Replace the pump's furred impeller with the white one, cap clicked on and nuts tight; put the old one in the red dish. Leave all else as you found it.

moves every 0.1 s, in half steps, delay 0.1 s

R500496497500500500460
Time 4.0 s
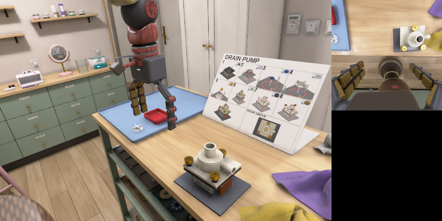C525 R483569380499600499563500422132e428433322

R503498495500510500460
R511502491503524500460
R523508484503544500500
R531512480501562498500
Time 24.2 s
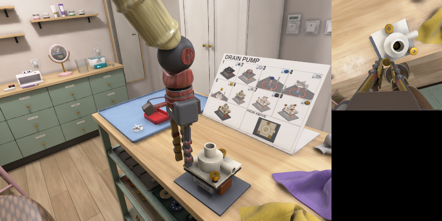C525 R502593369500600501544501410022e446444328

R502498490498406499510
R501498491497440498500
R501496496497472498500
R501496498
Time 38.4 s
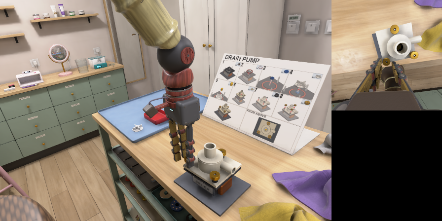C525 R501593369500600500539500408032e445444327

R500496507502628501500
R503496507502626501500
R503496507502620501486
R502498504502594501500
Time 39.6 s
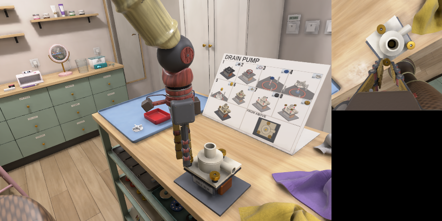C525 R501593370500600500522500403022e445445328

R504496488498378499515
R504496491498408499509
R505496493498442499500
R502498497498472499500
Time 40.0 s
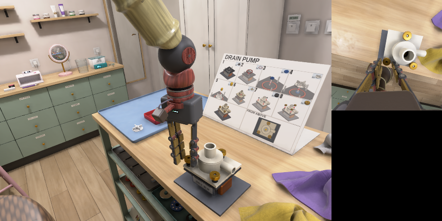C525 R502593368500600500582500443036e445444327

R501498498500490500500
hold
hold
hold
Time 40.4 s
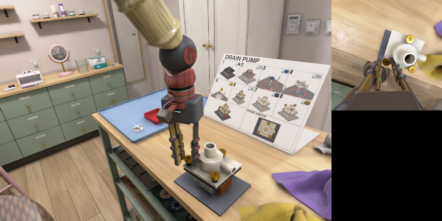C525 R503593368500600500587500450032e446445327

hold
hold
R496496499500544500500
R493496503500590500500
R491496506502616501500
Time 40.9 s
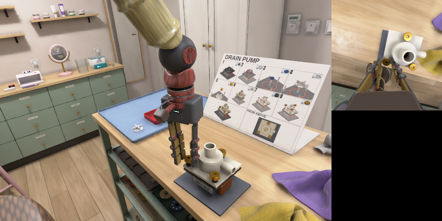C525 R502593368500600500576500434032e446445327

R493498507502616501500
R495498507502616501500
R500498507502616501500
R501496508502618501500
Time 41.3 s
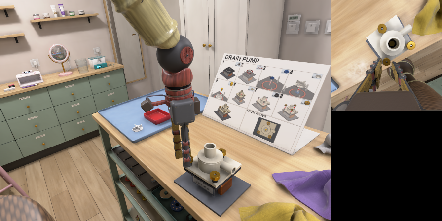C525 R501593370500600500504500400032e445445328

R503496507502612501500
R502496504500588500500
R502498501500560500486
R502498501500544500500
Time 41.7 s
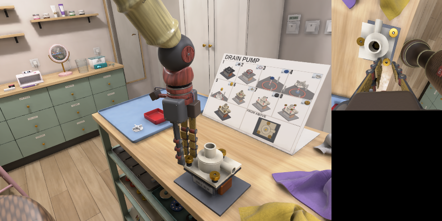C525 R502593371500600500439500421032e446445329

R500496500500528500500
R498496496500474500500
R494496491501414498500
R495498487500380500500
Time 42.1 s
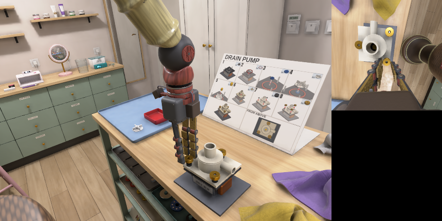C525 R502593372500600499433499426027e446445329

R496498485500374500500
R499498484498374499500
R500498486498374499492
R503498485498372499500
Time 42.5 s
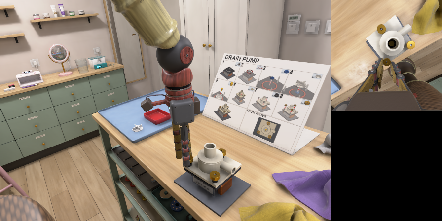C525 R501593370501600501523501403023e445444327

R506498487497378500515
R504498491497406498509
R503498495497448498500
R502498501498520499500
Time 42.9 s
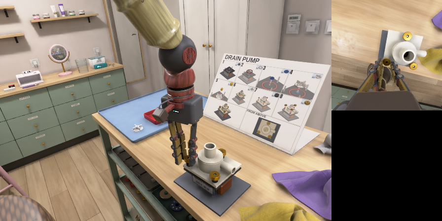C525 R502593368500600500582500443025e445444327

R501496508500584500500
R499496509502620501500
R497496505502626501500
R498496503502626501500
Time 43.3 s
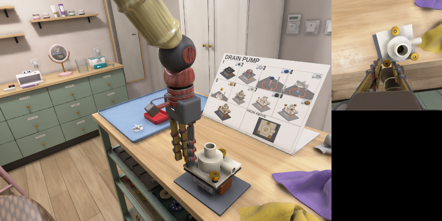C525 R502593370500600500539500408032e446445328

R499496502502622501500
R500498503502604501500
R502498501500580500478
R502496501500558500500
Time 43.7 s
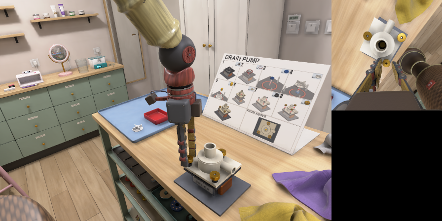C525 R502593370500600500463500407032e446445328

R500496500500536500500
R498496496500476500500
R497498493500414500500
R497498490500380500500
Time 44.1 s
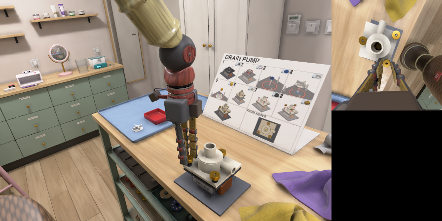C525 R502593371500600500458500409025e446445328

R497498490500374500500
R500498490498374499500
R501498491498380499500
R500498493498408499500
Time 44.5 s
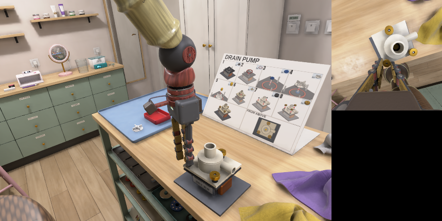C525 R502593369500600500543500410024e446445328

R499498494498440499500
R499494494498472499500
R498492496498490499500
hold
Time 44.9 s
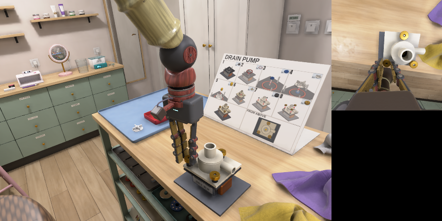C525 R503592369500600500573500432024e446445327

hold
R500496497
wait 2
R500488497
R500480497
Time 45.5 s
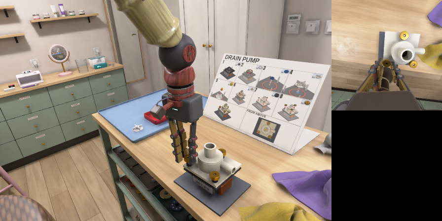C525 R503592369500600500573499432024e445444327

R500480497
hold
hold
hold
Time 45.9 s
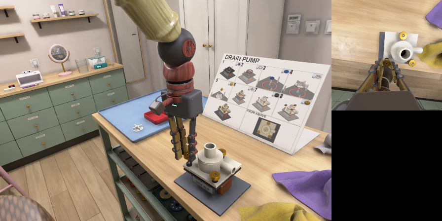C525 R502589369501600500573499432024e444443326

hold
R492488504502504501500
R485482514502510501500
R471490534500522500500
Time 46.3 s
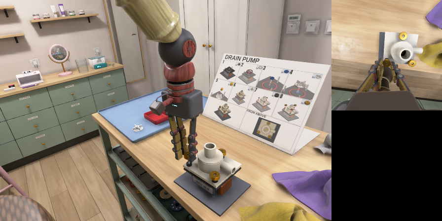C525 R502589369500600500573500431024e444443326

R459510552500532500500
R451532563500536500500
R451548563502536501500
R455562557503534502500
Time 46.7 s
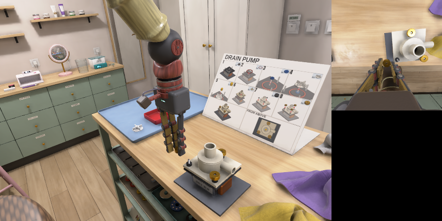C525 R495591379501600499558499418024e442444331

R463572545503530502500
R475572529503520500500
R487566515503510500500
R495544504503504500500
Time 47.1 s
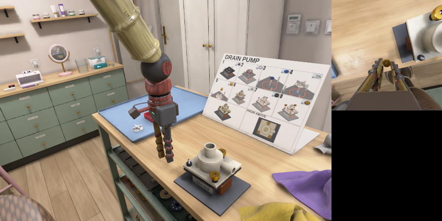C525 R488605389500600499540499408024e445452342

R497528498
R501508498
hold
hold
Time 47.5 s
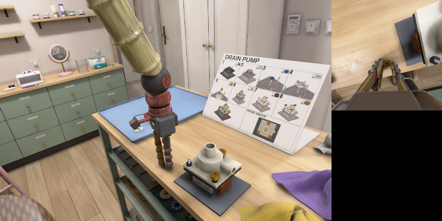C525 R487612390500600500538500408024e447456345

hold
R500498497500500500514
R500498497500500500509
hold
hold
